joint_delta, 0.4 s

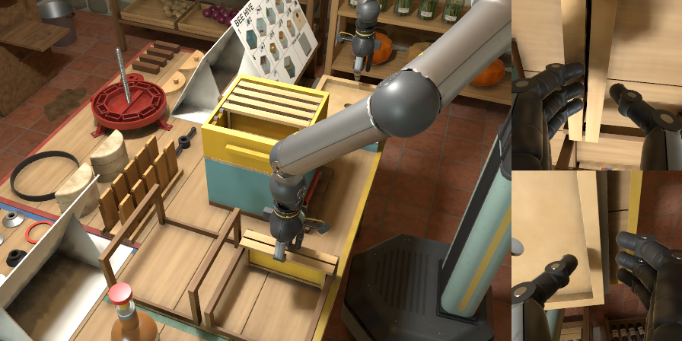R joints 74 58 -124 103 -48 -20 -134, 372 -365 115, -2 -6 -100, -9 -99 6, 41, tips 0 -30 145, 23 29 146, 0 29 147, -23 29 147. L joints 74 62 -122 84 -42 0 18, 432 457 113, 0 -6 -100, 9 99 -6, 27, tips 0 23 145, 23 -22 146, 0 -22 147, -23 -22 146. Torso joints 941. Base. Camera 285 1189 1084, 21 -69 -69, -96 -28 -1

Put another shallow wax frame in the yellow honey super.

R500495501496497502503501t500500500i500500500m500500500r500500500 L467476502461530508495496t500497500i500502500m500503500r500502501 B500500500
